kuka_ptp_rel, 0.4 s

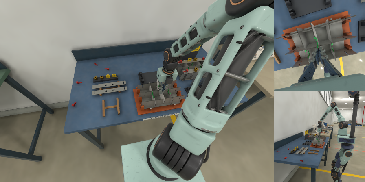R joints 47 31 32 123 -29 33 7, 404 -129 115, 0 1 -100, -1 -100 -1, 2. Torso joints 402. Base. Camera -8 121 729, 58 -12 -81, -20 -98 0

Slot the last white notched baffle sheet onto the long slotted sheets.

PTP_REL {A1 -2.09, A2 2.31, A3 -2.49, A4 0.18, A5 -2.15, A6 -2.63, A7 1.83}
GRIP(0.0)
